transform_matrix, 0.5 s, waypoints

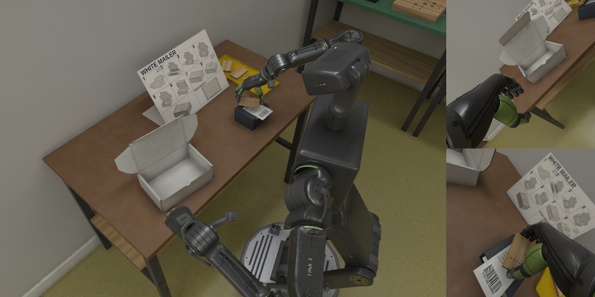R 370 -332 980, 0 1 -100, 99 16 0, 83, tips 15 -2 125, 21 96 125, 4 96 125, -12 97 121, -27 92 108. L 353 349 1041, 14 -10 -98, -81 57 -17, 46, tips 15 -16 124, 21 -77 125, 4 -77 125, -13 -78 121, -27 -79 109. Base. Camera 66 769 1984, 24 -61 -76, -93 -36 0
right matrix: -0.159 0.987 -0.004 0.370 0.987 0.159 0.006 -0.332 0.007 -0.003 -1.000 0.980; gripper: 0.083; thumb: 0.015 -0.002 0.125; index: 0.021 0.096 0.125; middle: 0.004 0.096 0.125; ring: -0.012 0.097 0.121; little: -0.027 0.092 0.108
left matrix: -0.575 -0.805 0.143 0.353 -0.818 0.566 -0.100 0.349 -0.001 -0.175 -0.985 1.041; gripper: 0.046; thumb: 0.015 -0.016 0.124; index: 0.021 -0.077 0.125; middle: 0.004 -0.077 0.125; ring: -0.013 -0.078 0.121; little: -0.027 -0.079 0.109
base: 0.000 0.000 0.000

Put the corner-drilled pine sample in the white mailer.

right matrix: 0.052 0.999 -0.001 0.405 0.999 -0.052 0.005 -0.201 0.005 -0.002 -1.000 0.980; gripper: 0.069; thumb: 0.016 0.029 0.125; index: 0.021 0.079 0.126; middle: 0.004 0.086 0.125; ring: -0.012 0.093 0.122; little: -0.027 0.093 0.109
left matrix: -0.575 -0.805 0.143 0.354 -0.818 0.566 -0.101 0.348 0.001 -0.175 -0.985 1.041
